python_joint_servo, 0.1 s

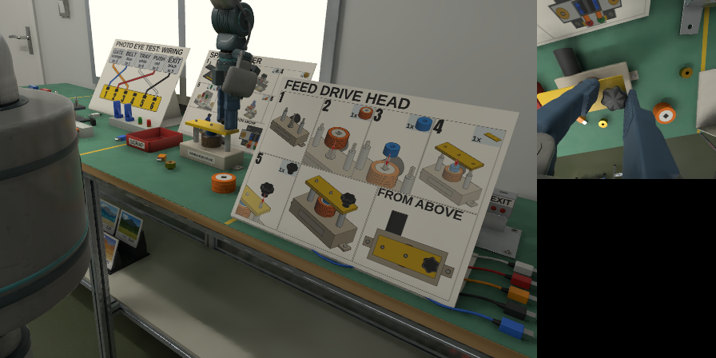R joints 0 47 99 0 33 -150, 598 -1 118, 0 0 -100, -50 -87 0, 42. Torso joints 306. Base. Camera -149 -643 364, 77 53 -37, 59 -81 6
arm.servo_j([0.000, 0.824, 1.733, -0.006, 0.583, -2.615])
arm.gripper.move(0.042)
torso.move(0.306)
base.move(0.000, 0.000, 0.000)

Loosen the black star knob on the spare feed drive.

arm.servo_j([0.006, 0.817, 1.741, -0.003, 0.577, -2.620])
arm.gripper.move(0.050)
